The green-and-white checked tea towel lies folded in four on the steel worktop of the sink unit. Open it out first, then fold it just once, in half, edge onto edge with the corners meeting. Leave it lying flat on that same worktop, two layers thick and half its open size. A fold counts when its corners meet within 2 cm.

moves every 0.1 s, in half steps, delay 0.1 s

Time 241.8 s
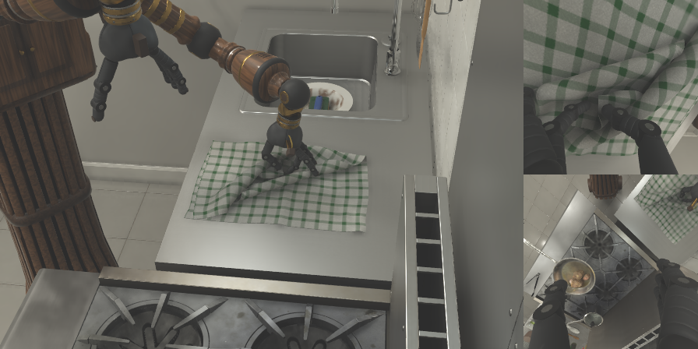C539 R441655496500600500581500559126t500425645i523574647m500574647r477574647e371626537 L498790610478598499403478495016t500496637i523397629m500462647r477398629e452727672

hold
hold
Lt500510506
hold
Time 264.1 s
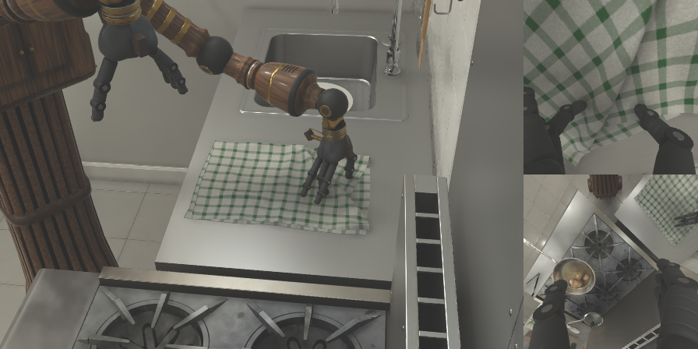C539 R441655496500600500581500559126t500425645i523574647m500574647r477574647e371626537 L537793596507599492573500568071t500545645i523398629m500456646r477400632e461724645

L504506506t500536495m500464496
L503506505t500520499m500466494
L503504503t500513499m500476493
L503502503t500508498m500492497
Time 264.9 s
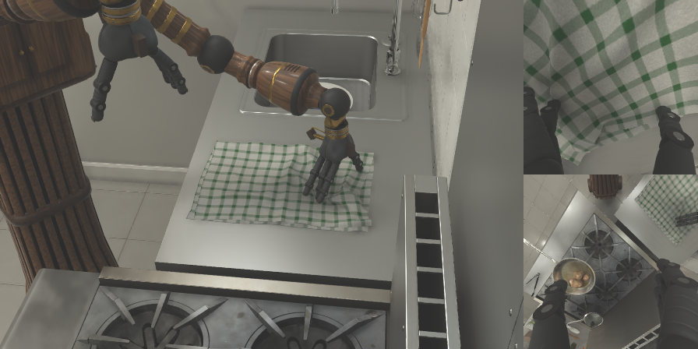C539 R441655496500600500581500559126t500425645i523574647m500574647r477574647e371626537 L539793598507599493573500568126t500577643i523398629m500421644r477400632e462723645

L503502505m500508503
L503502503t500497502m500507503
L503502503m500507502
L504504506m500507502
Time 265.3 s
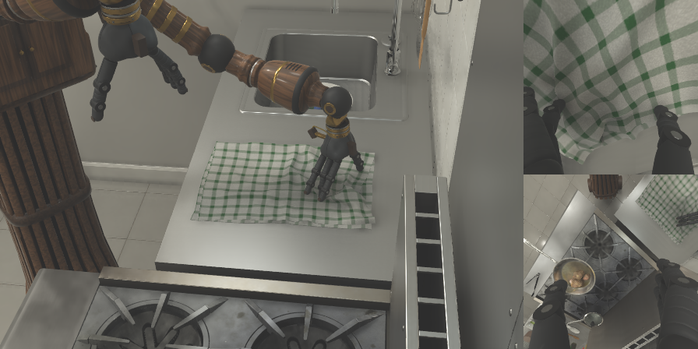C539 R441655496500600500581500559126t500425645i523574647m500574647r477574647e371626537 L540793599507599493573500568126t500575645i523398629m500426646r477400632e462722645

L504504506
L504504506m500505502
L504504506
Lt500499500
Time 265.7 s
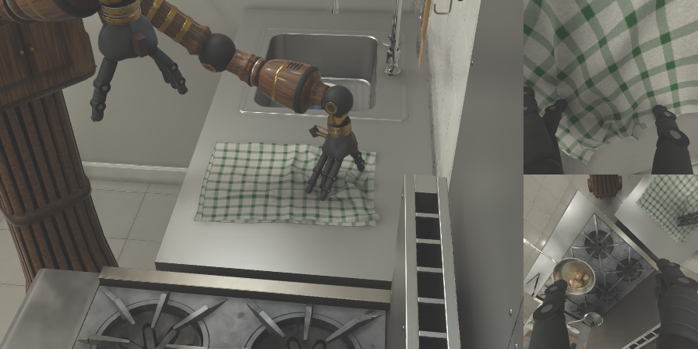C539 R441655496500600500581500559126t500425645i523574647m500574647r477574647e371626537 L541793600507599493573500568126t500574645i523398629m500428646r477400632e463722645

L503504505
L504504506
L504506506
L504504506t500501500m500504502
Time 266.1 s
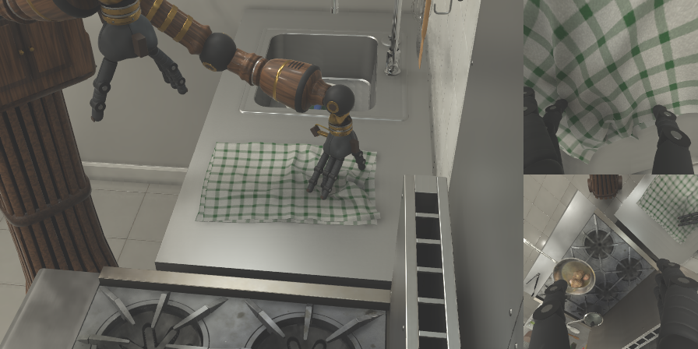C539 R441655496500600500581500559126t500425645i523574647m500574647r477574647e371626537 L542793600507599492573500568126t500573645i523398629m500428647r477400632e463721645

L504504506
Lm500504502
hold
Lt500500499
hold
L499502502
L499488502
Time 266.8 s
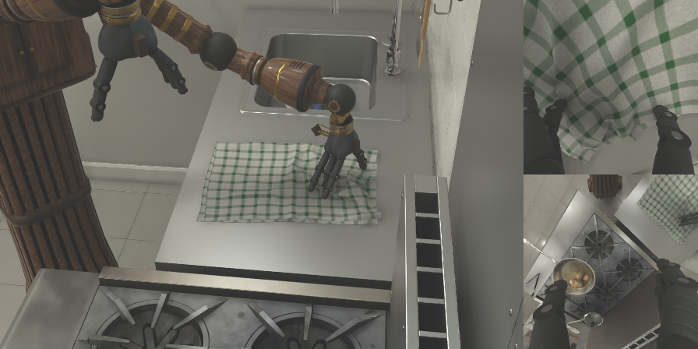C539 R441655496500600500581500559126t500425645i523574647m500574647r477574647e371626537 L542793601507599492573500568126t500574645i523398629m500427647r477400632e464720645

L501472503
L500462500t500500501m500500499
L499456497m500497499
L495446484501498498500
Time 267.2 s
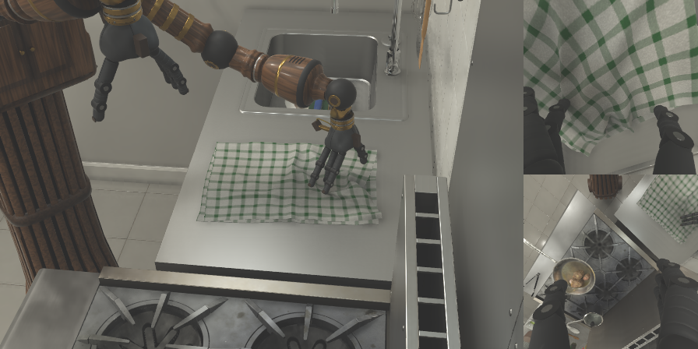C539 R441655496500600500581500559126t500425645i523574647m500574647r477574647e371626537 L543788601507599493573500568125t500575644i523398629m500431648r477400632e464720647

L493436464503496499500m500497499
L490440446501496496500
L490450432496494492500
L486466418492494491500
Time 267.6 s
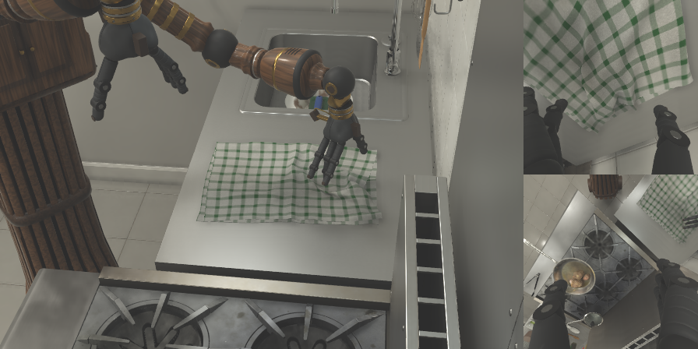C539 R441655496500600500581500559126t500425645i523574647m500574647r477574647e371626537 L541775594509599494572498570126t500575645i523398629m500428647r477400632e465719645

L486474412489492490500
L485480409487492487500
L485480409487492487500
L483482408485490487500
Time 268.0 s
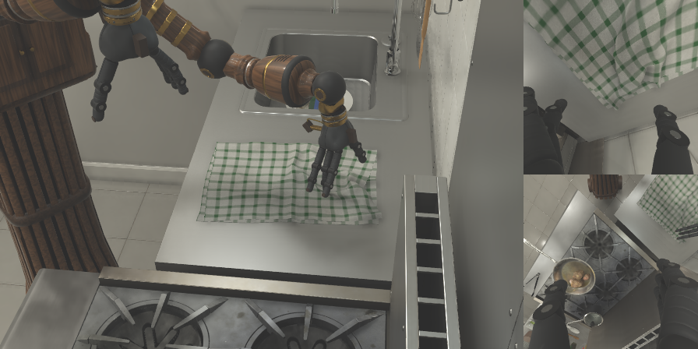C539 R441655496500600500581500559126t500425645i523574647m500574647r477574647e371626537 L539769575518598487568498574126t500575645i523398629m500427647r477400632e462722636

L486482414485490487500
L492490447490496493500
hold
hold
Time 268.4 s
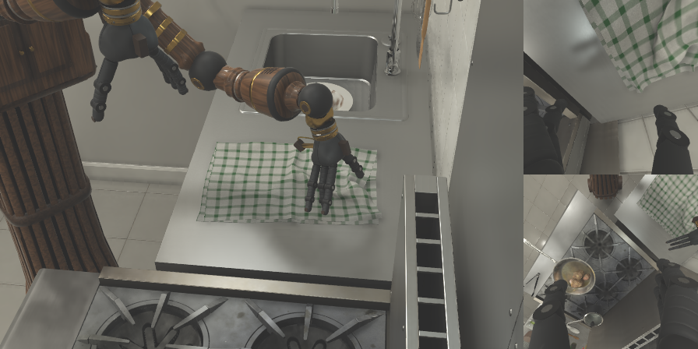C539 R441655496500600500581500559126t500425645i523574647m500574647r477574647e371626537 L536766557526594479563499578126t500575645i523398629m500427647r477400632e458723626

hold
L499498502
hold
L498498499
